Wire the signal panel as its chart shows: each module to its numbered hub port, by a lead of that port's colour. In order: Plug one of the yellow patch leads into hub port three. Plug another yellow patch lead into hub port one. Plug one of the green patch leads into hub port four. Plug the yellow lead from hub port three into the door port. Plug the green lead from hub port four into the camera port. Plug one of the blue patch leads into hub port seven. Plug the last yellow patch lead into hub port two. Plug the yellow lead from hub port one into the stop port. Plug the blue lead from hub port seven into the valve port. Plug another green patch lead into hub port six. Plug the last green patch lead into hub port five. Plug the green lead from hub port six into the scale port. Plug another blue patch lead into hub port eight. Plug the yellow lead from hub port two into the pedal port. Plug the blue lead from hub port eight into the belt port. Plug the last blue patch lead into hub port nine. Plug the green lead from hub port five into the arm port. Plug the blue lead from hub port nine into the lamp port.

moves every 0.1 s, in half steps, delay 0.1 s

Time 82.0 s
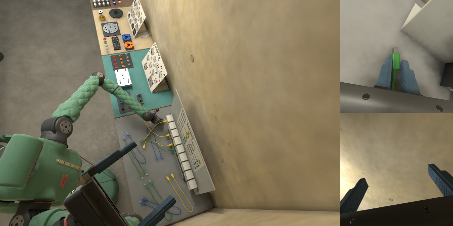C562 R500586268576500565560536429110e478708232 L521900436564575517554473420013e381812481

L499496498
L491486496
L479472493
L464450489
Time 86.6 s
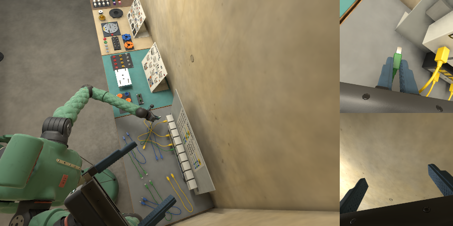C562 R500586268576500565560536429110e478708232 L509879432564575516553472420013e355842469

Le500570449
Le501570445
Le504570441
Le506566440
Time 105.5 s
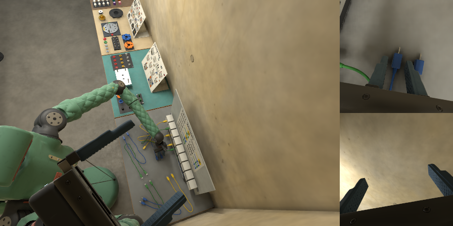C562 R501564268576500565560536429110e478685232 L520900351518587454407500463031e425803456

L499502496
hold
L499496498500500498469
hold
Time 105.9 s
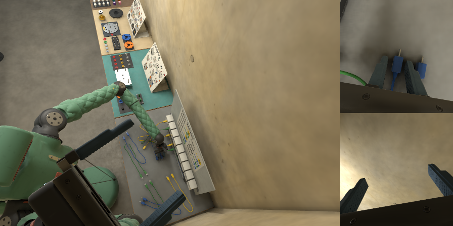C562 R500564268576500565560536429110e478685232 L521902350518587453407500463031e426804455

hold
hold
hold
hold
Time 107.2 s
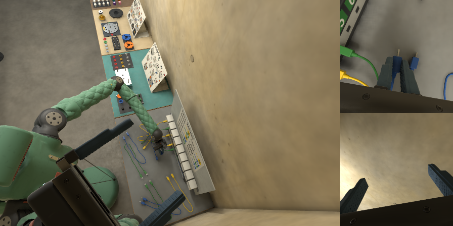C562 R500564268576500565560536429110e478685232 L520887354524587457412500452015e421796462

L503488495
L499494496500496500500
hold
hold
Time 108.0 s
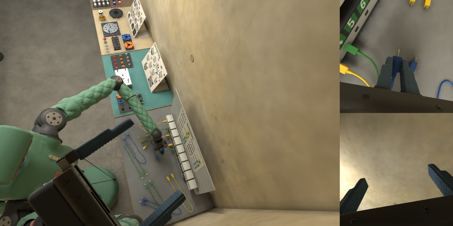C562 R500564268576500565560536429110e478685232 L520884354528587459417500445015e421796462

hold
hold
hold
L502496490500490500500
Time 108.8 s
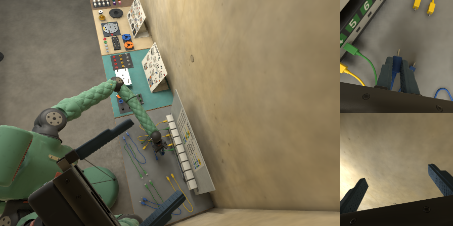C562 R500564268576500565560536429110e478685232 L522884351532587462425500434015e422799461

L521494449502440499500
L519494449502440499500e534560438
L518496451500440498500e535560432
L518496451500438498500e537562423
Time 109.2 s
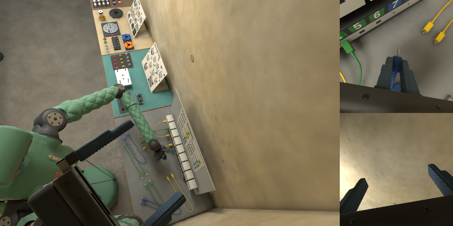C562 R501564268576500565560536429110e478685232 L527883342545587479457500410015e426810451

L520498451500438500500e539564415
L528502453500438500500e544560406
L535510457502440500500e545556400
L544522463502446499500e543550399
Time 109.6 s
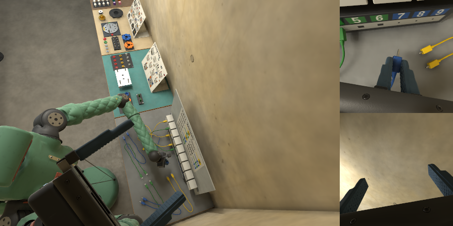C562 R500564268576500565560536429110e478685232 L532883332550587499500499400015e433822436

L545534474502456499500e536542410
L540546489502474499500e524530434
L533548502500490500500e512518458
L527534509e510508476
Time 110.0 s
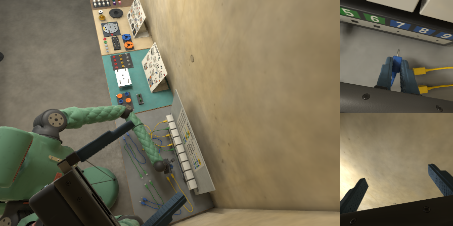C562 R501564267576500565560536429110e478685233 L541891327547587516531500405015e440830420

L524514510
L515500506
hold
hold
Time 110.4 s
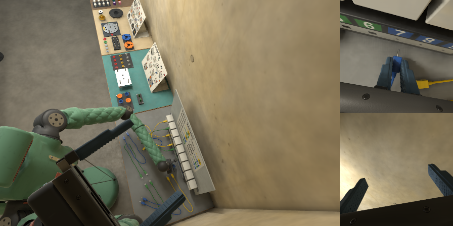C562 R500564268576500565560536429110e478685233 L546896329547587516532500405015e441831418

hold
hold
hold
hold
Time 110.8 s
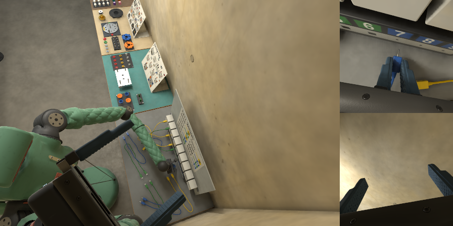C562 R501564268576500565560536429110e478685233 L547896329547587516531500405015e441831418

hold
L503496505
L510494511
L513494514
L512494511
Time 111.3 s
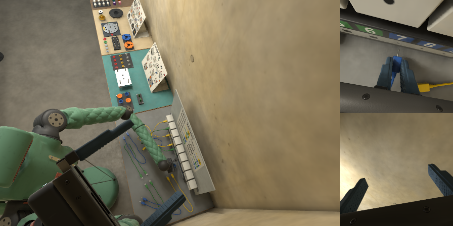C562 R500564268576500565560536429110e478685233 L548895331547587515531500405015e441831418

L511496507
L512496503
L514496503502500500500
L516496504
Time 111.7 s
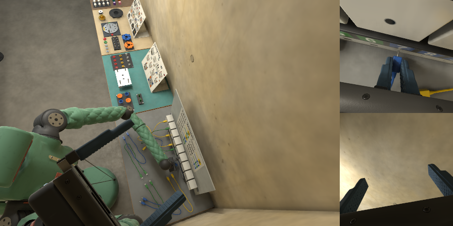C562 R501564268576500565560536429110e478685233 L551895332547587516531500405015e442830418

L517498504
L517498504
L516498504
hold
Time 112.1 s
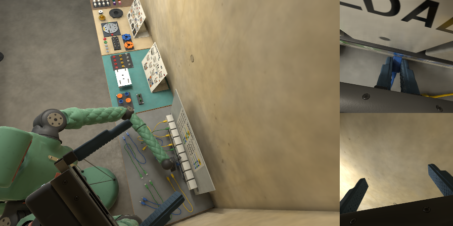C562 R500564268576500565560536429110e478685233 L553895333546587516532501405015e443829417

L504498501
L500498500
L498498500
L496498499
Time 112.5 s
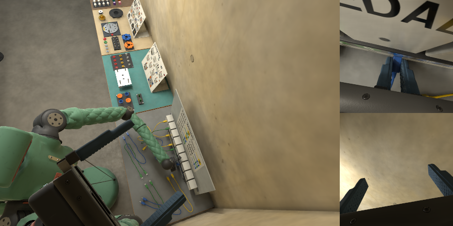C562 R501564268576500565560536429110e478685233 L553895333547587516531501405015e443829417

hold
hold
L497498497500500500516
hold
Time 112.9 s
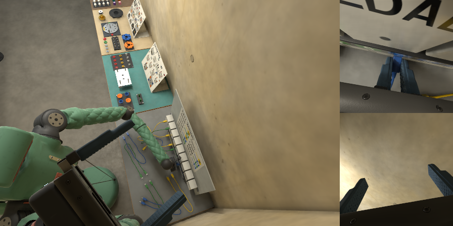C562 R501564268576500565560536429110e478685233 L553895333547587516531501405015e443830417

hold
hold
L494488499
L487474495e508490500
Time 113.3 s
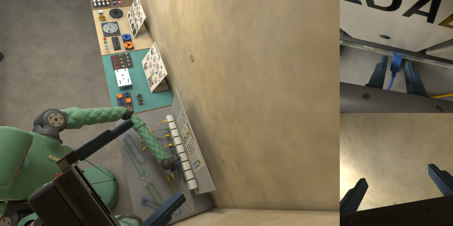C562 R501564268576500565560536429110e478685233 L553895333547587516531501405031e443830417

L476456488500494500500
L468442480500484500500
L470448470500470500504
L483468461500454500500
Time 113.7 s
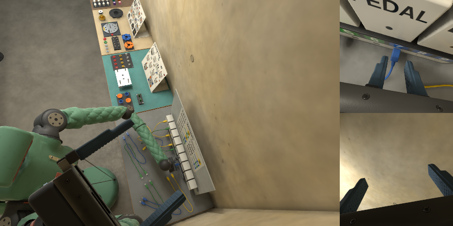C562 R500564268576500565560536429110e478685233 L548886330546587519539500408031e443828418

L492486457500442500500e532526405
L496494456502438500500
L498494458502440499500
L494496457502440500500
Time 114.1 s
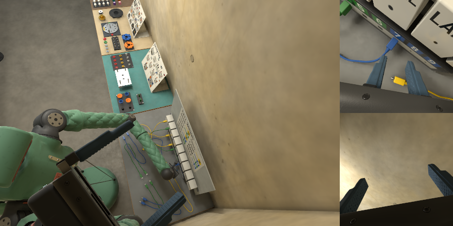C562 R501564267576500565560536429110e478685232 L547884322534587536572500431035e448833403

L495494460500438500500e527516391
L495492460500438498500e526510393
L495492460502438499500e522506392
L496494458502438500500e518504391
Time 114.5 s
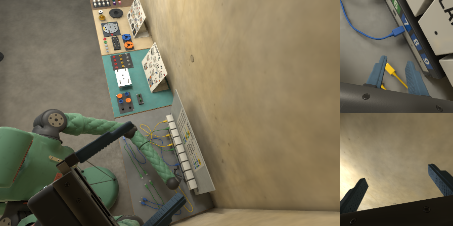C562 R500564267576500565560536429110e478685233 L547883313515587547595500469035e451838383

L496494458500440500500e534478412
L494496455500440498500e561436443
L495504470500444498500e562430464
L492524490500450500500e534464463
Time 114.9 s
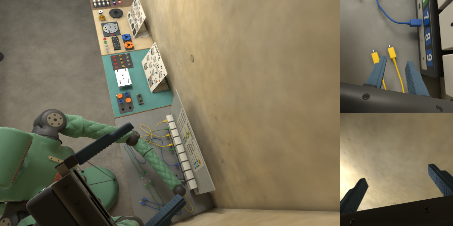C562 R501564267576500565560536429110e478685233 L546883304494586550599500512035e458834368

L489538503498464500500e508496469
L489534512498482500500
L490522514
hold
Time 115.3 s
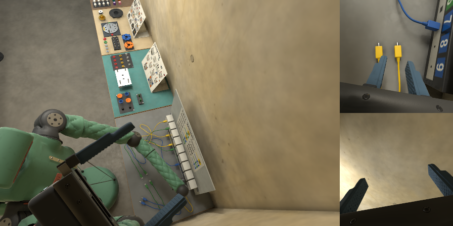C562 R501564267576500565560536429110e478685233 L545890305483587547594500533035e461831365

L498500501
hold
R498498501
hold
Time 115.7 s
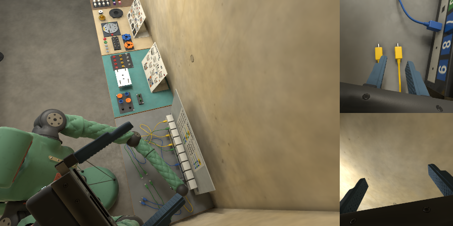C562 R500564267576500565560536429110e478685233 L545891305484587547595500533035e460832365

hold
L499496506
hold
hold
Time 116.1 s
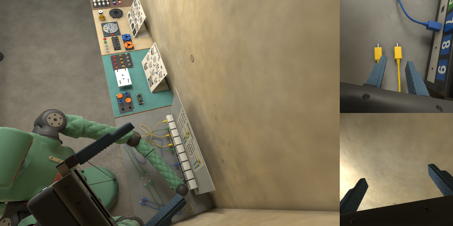C562 R501564267576500565560536429110e478685233 L545891306484587547595500533035e460832365

hold
hold
L496510507
L494524515
L493536521500498500500
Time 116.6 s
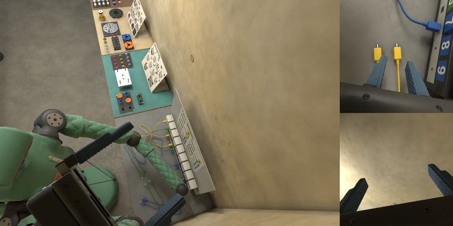C562 R500564267576500565560536429110e478685233 L545892306484587547595500533035e460832366

L492536523
L493534521
L494526515
L496514509
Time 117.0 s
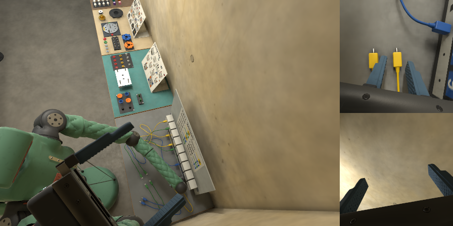C562 R501564267576500565560536429110e478685233 L544900310483587547594500533035e458834367

hold
hold
L498496501500500500465
hold
hold
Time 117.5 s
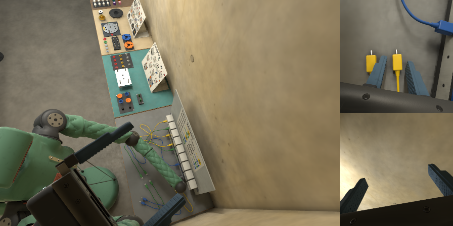C562 R500564267576500565560536429110e478685233 L543902311483587547594500533035e457835367

hold
L498496500
L499484494
L499468485
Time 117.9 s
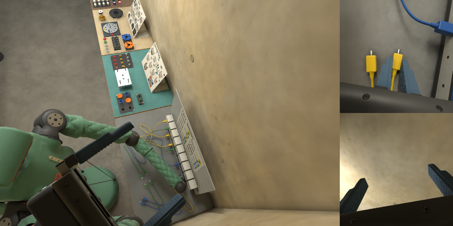C562 R501564267576500565560536429110e478685233 L544902311483587547594500533015e457835367

L501450478500502500500e522476479
L503440472e527472476
L502444474500502500500e523474473
L500460482
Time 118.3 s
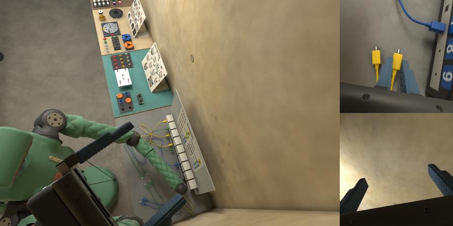C562 R500564267576500565560536429110e478685233 L544893307484587547595500532015e460832366

L500478492
L499490498
hold
hold
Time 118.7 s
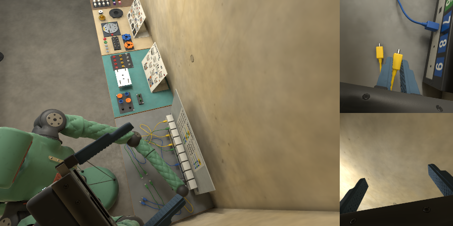C562 R501564267576500565560536429110e478685233 L545888304484586547595500532015e461831365

L482494508500506500500e508490510
L464490514500512498500e507488537
L441486523500520500500e502486568
L423484530500528502500e496484585
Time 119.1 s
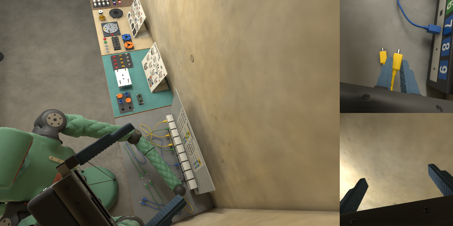C562 R501564267576500565560536429110e478685233 L540888305487586549596499526015e461830370

L407482543500536502500e486488600
L403482552500540502500e475492603
L407484562500544502500e470490608
L415486572500552502500e468480616
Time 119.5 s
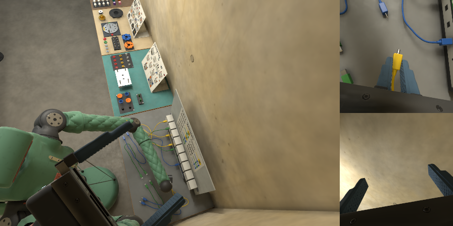C562 R500564267576500565560536429110e478685233 L522884314501587550600499500015e457828391

L428490583500556502500e466466621
L442492593501558502500e463456625
L454494602502560500500e456446629
L464498604500562500500e448440629
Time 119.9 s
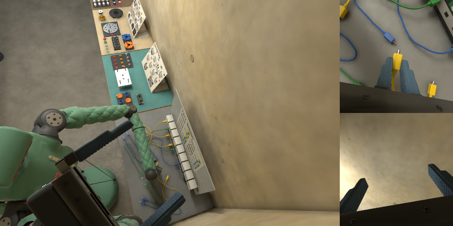C562 R500564268576500565560536429110e478685233 L508883331520586546592500460015e449822418

L480498608500562502500e442430626
L499500607500558502500e443428614
L520502604500554500500e445432598
L538504598500548500500e449438582
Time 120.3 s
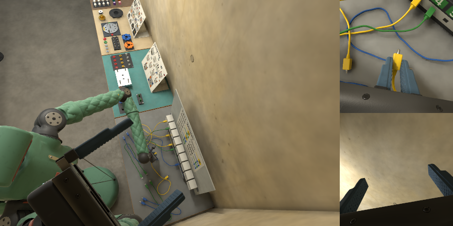C562 R500564268576500565560536429110e478685233 L505883354537587533566500425015e437807444

L556502592500542500500e460444562
L565506588500538500500e468452548
L565514580500534500500e477464534
L561524569500528500500e487478519
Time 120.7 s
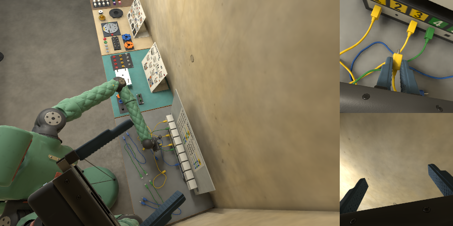C562 R501564268576500565560536429110e478685232 L517885373545587521541501409015e427795459

L547540544498518500500e502500499
L537548524
L533536510
L527514507
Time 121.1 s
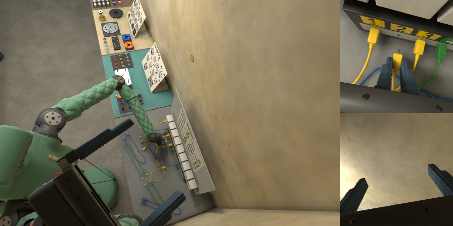C562 R500564268576500565560536429110e478685232 L527894382547587515531500405015e425793461

L516502504
hold
hold
hold
